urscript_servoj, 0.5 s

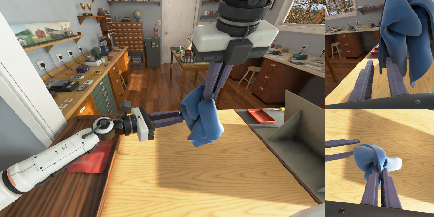R joints 151 52 -113 117 -65 100 76, 383 -269 370, 27 -17 -95, -33 -94 7, 6. L joints 66 14 -77 83 -48 26 -67, 472 -226 233, 1 -99 -13, -100 -1 0, 25. Torso joints 354. Base. Head -22 36. Camera 151 -33 539, 75 -30 -59, -38 -93 0
servoj([2.6325, 0.9100, -1.9670, 2.0347, -1.1360, 1.7375, 1.3317]) # right
rq_move(243) # right
servoj([1.1473, 0.2418, -1.3469, 1.4488, -0.8399, 0.4535, -1.1683]) # left
rq_move(205) # left
set_torso([0.354])
set_base([0.000, 0.000, 0.0000])
set_head([-0.3846, 0.6274])

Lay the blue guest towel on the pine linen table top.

servoj([2.6330, 0.9096, -1.9671, 2.0345, -1.1358, 1.7378, 1.3347]) # right
rq_move(246) # right
servoj([1.1480, 0.2072, -1.3534, 1.4203, -0.8463, 0.4431, -1.1678]) # left
